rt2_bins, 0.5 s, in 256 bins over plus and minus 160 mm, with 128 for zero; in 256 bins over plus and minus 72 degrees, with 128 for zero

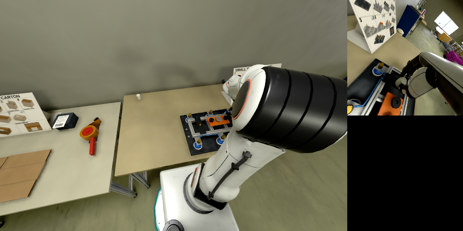R 412 -353 139, 0 0 -100, -5 -100 0, 24, tips 21 44 176, 34 90 178, 9 89 178, -14 57 92, -30 55 83. Base. Camera 16 141 726, 62 -12 -78, -19 -98 0

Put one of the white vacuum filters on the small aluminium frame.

0 129 126 127 128 128 53 239 128 129 128 128 127 128 128 127 128 128 129 123 128 130 124 128 128 128
